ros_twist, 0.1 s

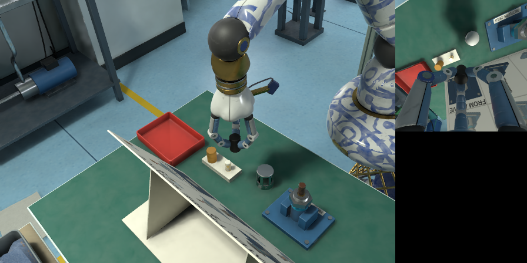R 534 17 997, -1 1 -100, 60 80 0, 19, tips 0 -18 146, 15 9 145, -15 8 145. Camera 823 553 1616, -26 -67 -69, -89 44 -10

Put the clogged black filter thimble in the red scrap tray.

twist: {linear: {x: 0.081, y: -0.213, z: -0.051}, angular: {x: 0.00, y: 0.00, z: 0.00}}
gripper: {position: 0.004}
thumb: {thumb_x: 0.000, thumb_y: 0.000, thumb_z: 0.000}
index: {index_x: 0.000, index_y: 0.000, index_z: 0.000}
middle: {middle_x: 0.000, middle_y: 0.000, middle_z: 0.000}
